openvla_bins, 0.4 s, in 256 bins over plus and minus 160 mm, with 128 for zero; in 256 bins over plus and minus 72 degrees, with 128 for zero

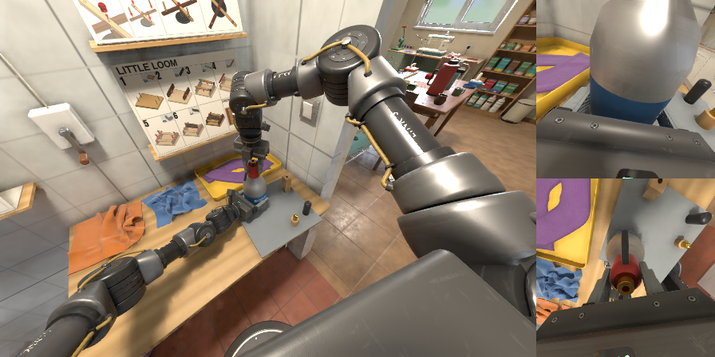R -55 -37 666, 0 71 71, 94 25 -25, 46. L -47 70 787, 64 -41 65, 76 46 -46, 92. Base. Head -22 45. Camera 668, 0 -71 -70

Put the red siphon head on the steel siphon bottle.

128 129 130 128 128 128 83 128 128 128 128 128 128 185 128 128 128 128 128
